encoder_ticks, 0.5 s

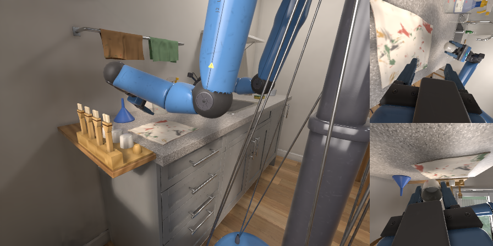R joints 7 7 92 52 -90 91, 522 -94 1014, 20 77 -60, -98 14 -14, 48. L joints 14 1 104 56 -98 4, 473 127 1051, 21 -80 -57, 0 -58 81, 72. Torso joints 829. Base. Camera -110 573 1199, 64 -70 -31, -74 -68 1
2131,2129,3091,2642,1027,3083,48,2212,2057,3236,2689,927,2096,72,829,0,0,2048

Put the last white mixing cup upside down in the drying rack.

2110,2130,2993,2864,1025,3038,44,2206,2095,3065,2882,934,2030,72,829,0,0,2048
